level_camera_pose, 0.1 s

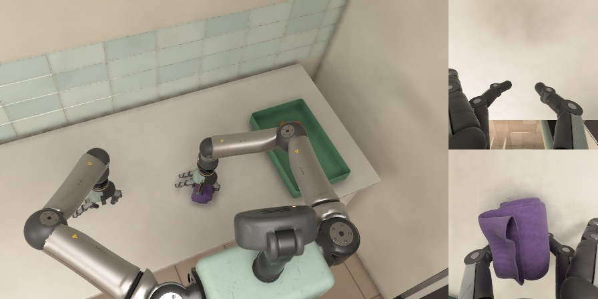R 94 1546 799, 0 100 0, -97 0 25, 36, tips 0 -30 145, 23 102 129, 0 23 147, -23 101 131. L -261 1441 666, -1 100 1, 94 1 34, 40, tips 0 30 145, 23 -102 129, 0 -28 146, -23 -103 129. Base. Camera 2364, 10 84 54, 99 -11 0
R524886450500600500403500525036t500500500i500500500m500500500r500500500 L435860416499600501594501534040t500500500i500500500m500500500r500500500 B500500500

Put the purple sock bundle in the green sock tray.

R523887450500600500403500525022t500507500m500493500r500502498 L435860417499600501594501534040t500501500r500501500
